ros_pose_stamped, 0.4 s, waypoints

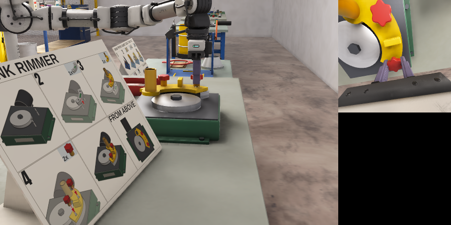R 871 -132 118, 1 -1 -100, 0 100 -1, 32. Base. Camera 929 -1251 369, -12 94 -31, 99 13 -1
pose: {position: {x: 0.8705, y: -0.1320, z: 0.1179}, orientation: {x: -0.002, y: 1.000, z: -0.003, w: 0.003}}
gripper: {position: 0.0318}
base: {forward: 0.0000, left: 0.0000, turn_left: 0.000}

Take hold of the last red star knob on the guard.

pose: {position: {x: 0.8693, y: -0.1315, z: 0.1178}, orientation: {x: 0.472, y: 0.882, z: 0.004, w: 0.004}}
gripper: {position: 0.0000}
base: {forward: 0.0001, left: 0.0000, turn_left: 0.000}
